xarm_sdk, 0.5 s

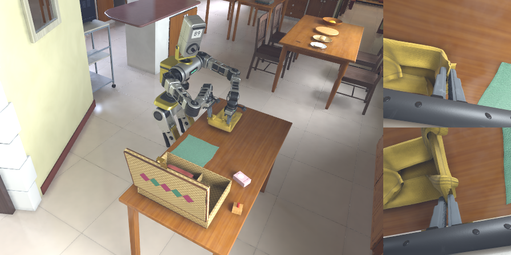R 312 -73 108, 22 1 -98, 0 -100 -1, 5. L 457 -74 109, -2 0 -100, 0 -100 0, 6. Base. Camera 965 -1698 1287, -35 72 -60, 87 49 8
right.set_servo_cartesian([311.7, -73.3, 107.6, -179.4, -12.6, -0.1])
right.set_gripper_position(40)
left.set_servo_cartesian([457.2, -74.1, 108.8, -179.8, 1.0, 0.1])
left.set_gripper_position(48)
base.move(0.0, 0.0, 0.0)

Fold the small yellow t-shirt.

right.set_servo_cartesian([311.4, -15.9, 151.9, -178.9, -11.5, -0.3])
right.set_gripper_position(24)
left.set_servo_cartesian([456.4, -14.4, 153.3, -179.2, 2.3, 0.1])
left.set_gripper_position(26)
base.move(0.1, 0.0, 0.0)
